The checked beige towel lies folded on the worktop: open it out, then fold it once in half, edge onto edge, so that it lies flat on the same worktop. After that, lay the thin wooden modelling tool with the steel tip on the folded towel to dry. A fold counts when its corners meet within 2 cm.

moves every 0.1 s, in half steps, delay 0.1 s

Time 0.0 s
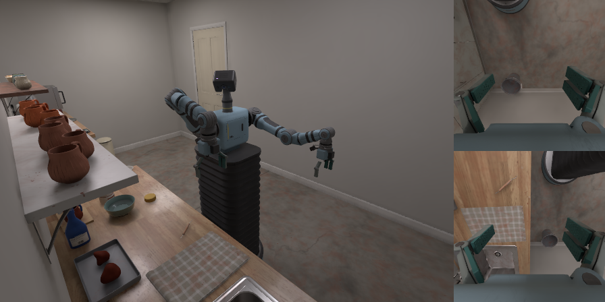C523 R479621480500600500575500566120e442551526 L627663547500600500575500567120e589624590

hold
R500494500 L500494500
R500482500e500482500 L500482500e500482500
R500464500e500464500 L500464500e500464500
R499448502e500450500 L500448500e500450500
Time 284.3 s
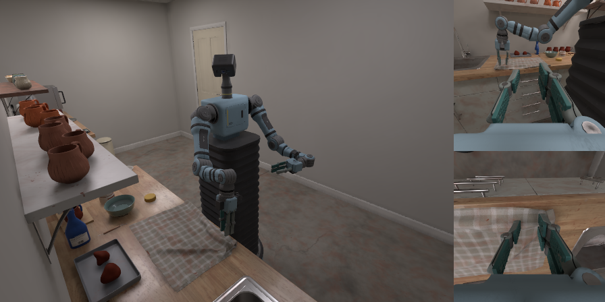C523 R492679458493597477566487426032e465636521 L563656545410500455455500590036e574642613

R492530492
R493534495
R498528499
hold
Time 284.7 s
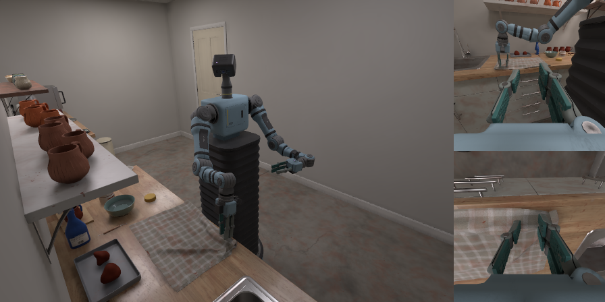C523 R491684457493597477566487426032e465636521 L563656545410500455455500590036e574642613

R499504502
hold
R500500500
hold
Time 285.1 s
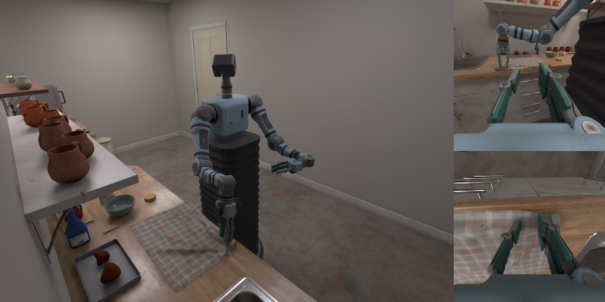C523 R491686457493597477566487426032e465637522 L563656545410500455455500590036e574642613

hold
R500502500
R500506500
R500510500
R499510502
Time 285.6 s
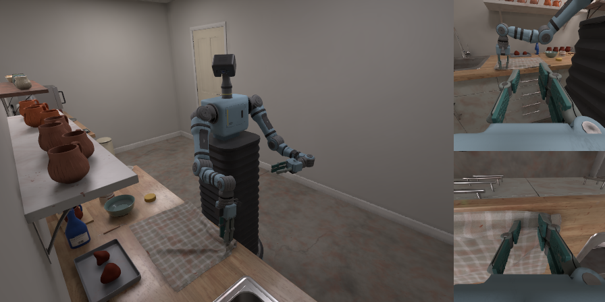C523 R491687457493597477566487426032e465637522 L563656545410500455455500590036e574642613

R499508502
R500508500
R500500500
hold
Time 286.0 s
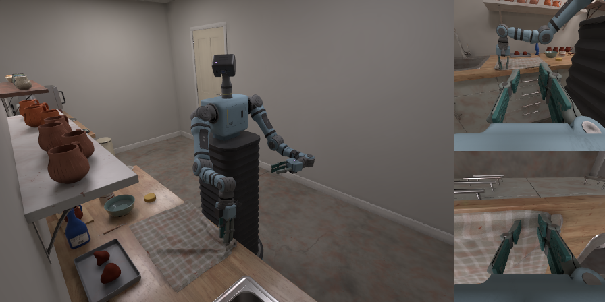C523 R491687457493597477566487426032e465637522 L563656546410500455455500590036e574642613

hold
hold
hold
hold
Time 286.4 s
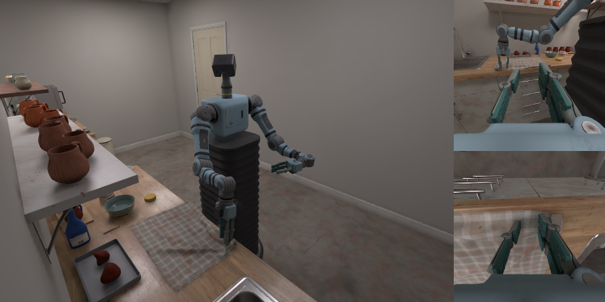C523 R491687457493597477566487426032e465637522 L563656545410500455455500590036e574642613

R500502500
R500506500
hold
hold
hold
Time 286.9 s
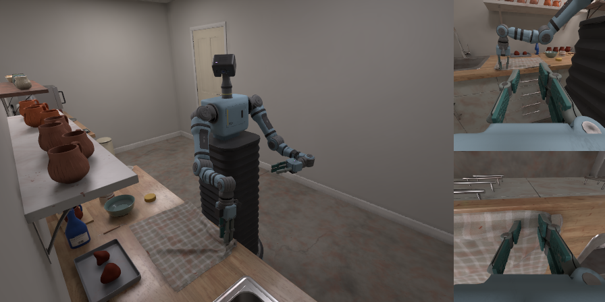C523 R491687457493597477566487426032e465637522 L563656546410500455455500590036e574642613

R504506495502500501510
R508506492505500504518
R509506491505500504500
R508506492503500503514
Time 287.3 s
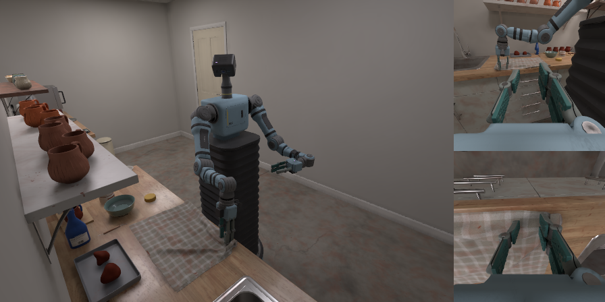C523 R492687456492597478566489426044e467636521 L563656546410500455455500590036e574642613

R509504491502500501500
R506504492504500502508
R506504492
R506504492501500503509
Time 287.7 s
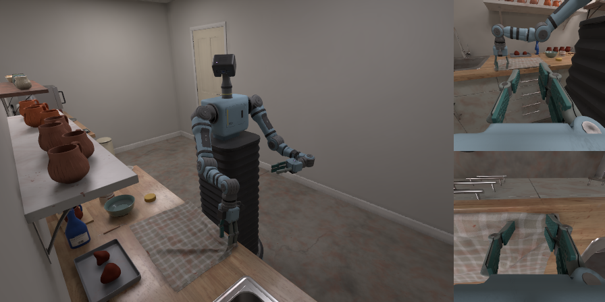C523 R493688455490598481566492425065e471633519 L563656545410500455455500590036e574642613

R509504491
R509504491502500501509
R506504492
R506504492500500500508
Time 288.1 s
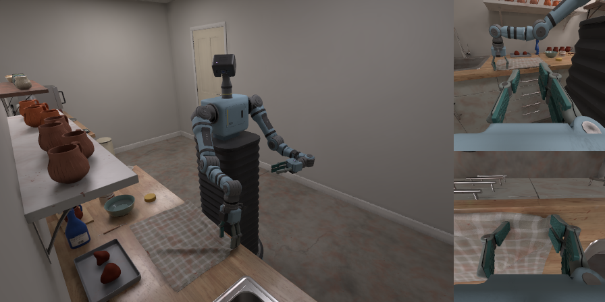C523 R495689453489598482566494425081e475630517 L563656545410500455455500590036e574642613

R506506492499500502500
R506506492499500502506
R507506490
R507506490500500500500
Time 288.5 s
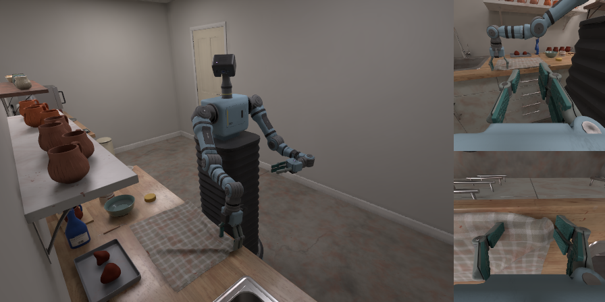C523 R496690452487598483566496425095e478627515 L563656545410500455455500590036e574642613

hold
hold
hold
hold
hold
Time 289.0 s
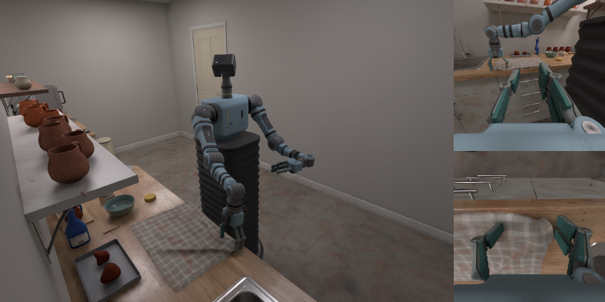C523 R497690451487598484566497425095e480625514 L563656545410500455455500590036e574642613

hold
R501490498
R501478498
R497464497498496499500
R494454493496488498460
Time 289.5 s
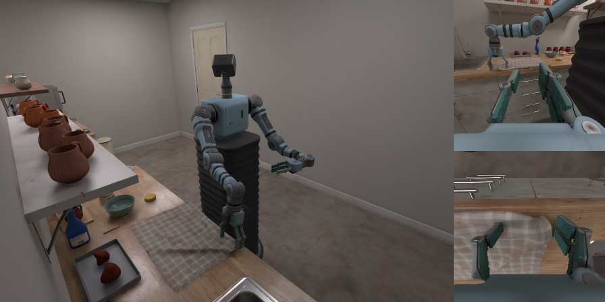C523 R497688450487598483566496425095e479626514 L563656545410500455455500590036e574642613

R489452486493470497460
R481460478488450497460
R474472469482434496460
R471486463478426495472
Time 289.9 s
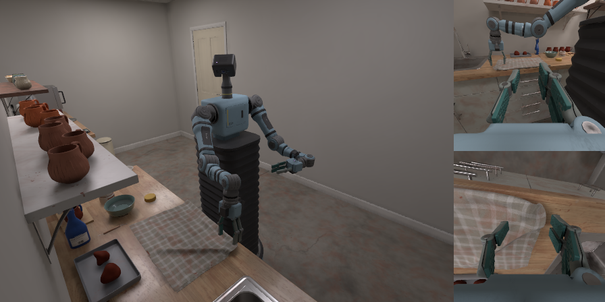C523 R495679448493597476580491440067e472629515 L564656545410500456456500590036e574642613

R469498462478422495500
R470504460478422495500
R471508461479424493500
R471514461479428493500
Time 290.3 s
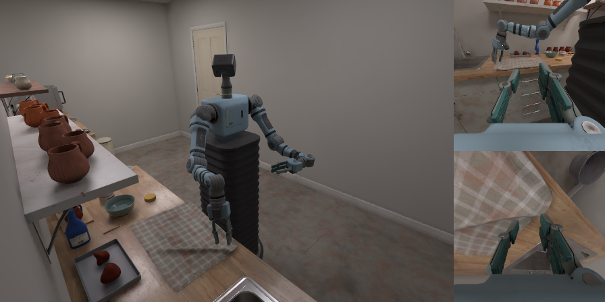C523 R489678440512592464598483491040e458630516 L563656545410500456456500590036e574642613

R474520469483440495500
R479522473484452497500
R487520481488466497500
R493516490492480499500
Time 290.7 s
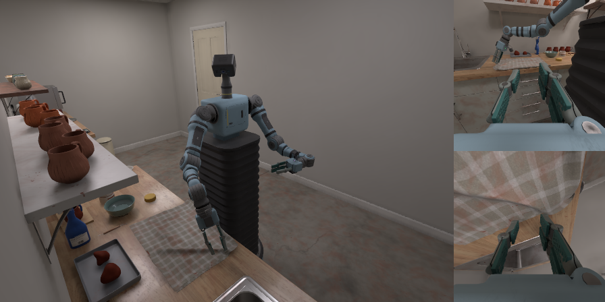C523 R484682433533587463591481536040e452626513 L563656545410500455455500590036e574642613

hold
R500502500
hold
hold
